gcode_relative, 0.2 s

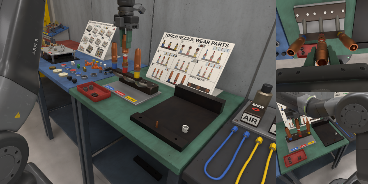R 641 158 238, 0 0 -100, -13 -99 0, 28. Base. Camera 56 -346 390, 73 52 -45, 60 -80 5

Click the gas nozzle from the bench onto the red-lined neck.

G91 G1 X-0.1 Y0.0 Z-7.1 A0.0 B0.0 C0.0 S0.0
